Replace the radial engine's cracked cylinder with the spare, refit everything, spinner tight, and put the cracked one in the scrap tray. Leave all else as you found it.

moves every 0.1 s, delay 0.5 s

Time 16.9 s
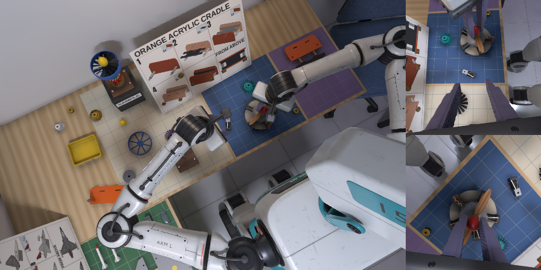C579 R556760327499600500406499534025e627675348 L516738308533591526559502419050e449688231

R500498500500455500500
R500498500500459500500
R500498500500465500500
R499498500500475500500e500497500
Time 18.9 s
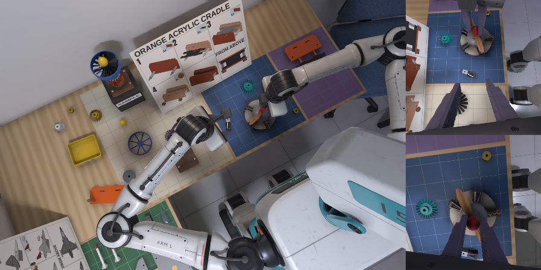C579 R558760328501600500531499405025e628677348 L516738308533591526559502419050e449688231

R499498499500452500500
R499498499500452500500
R499498499500452500500
R500498499500452500500e501496500
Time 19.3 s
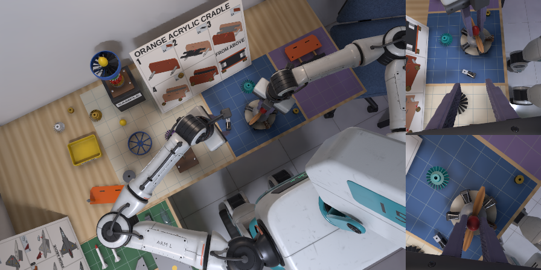C579 R558760329501600500581500441025e628677348 L516738308533591526559502419050e449688231

R500498499500452500500
R500498499500452500500
R500498498499452500500
R500498498500454500500
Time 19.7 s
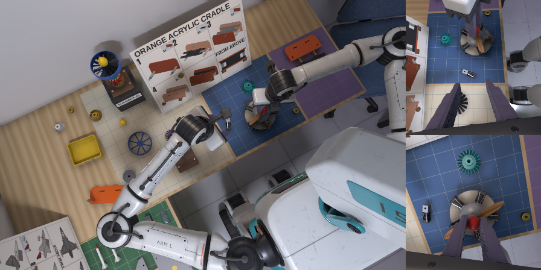C579 R557760329501600501598499519025e628677348 L516738308533591526559502419050e449688231

R500498498500460500500
R501498498499468500500
R501498498500478500500
R501498498500487500500
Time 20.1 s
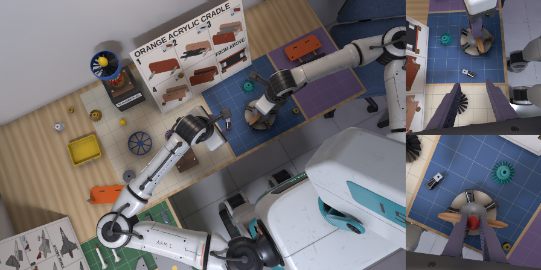C579 R556760329500600501561499579025e627677348 L516738308533591526559502419050e449688231

R501498499499494500500
hold
hold
R501498499500501500514
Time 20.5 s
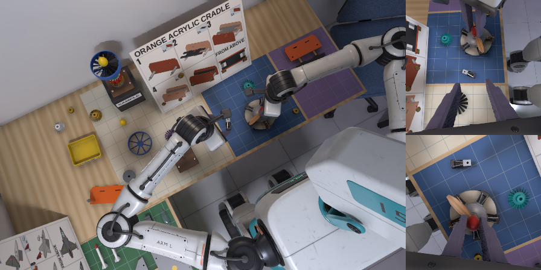C579 R556760329499600501505499600025e627678348 L516738308533591526559502419050e449688231

R501498499500501500513
hold
hold
hold
